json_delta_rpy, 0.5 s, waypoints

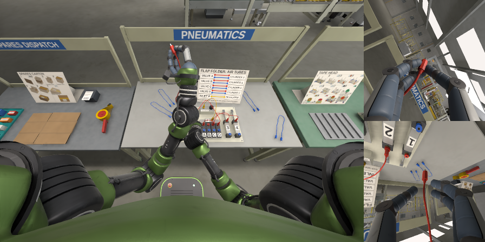R 487 -20 240, 61 43 -67, -58 82 0, 26, tips 0 -22 145, 12 21 146, -12 21 146. L 534 23 685, 92 33 21, -2 -51 86, 0, tips 0 8 143, 12 -14 147, -12 -3 144. Base. Head 0 60. Camera 99 -1 937, 50 0 -87, 0 -100 0

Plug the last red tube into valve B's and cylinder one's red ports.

{"right": {"position": {"x": 3.7, "y": 5.4, "z": -27.1}, "rotation": {"roll": 13.0, "pitch": -8.8, "yaw": -0.9}, "grip": 0.20, "thumb": {"thumb_x": 0.0, "thumb_y": 0.7, "thumb_z": -0.1}, "index": {"index_x": 0.0, "index_y": 0.1, "index_z": -0.1}, "middle": {"middle_x": 0.0, "middle_y": 0.1, "middle_z": -0.1}}, "left": {"position": {"x": -0.2, "y": 1.3, "z": -0.3}, "thumb": {"thumb_x": 0.0, "thumb_y": -12.4, "thumb_z": -5.8}, "index": {"index_x": 0.0, "index_y": 15.6, "index_z": -6.4}, "middle": {"middle_x": 0.0, "middle_y": 6.9, "middle_z": -3.4}}, "base": {"forward": 0.2, "left": 0.0, "turn_left": 0.0}}
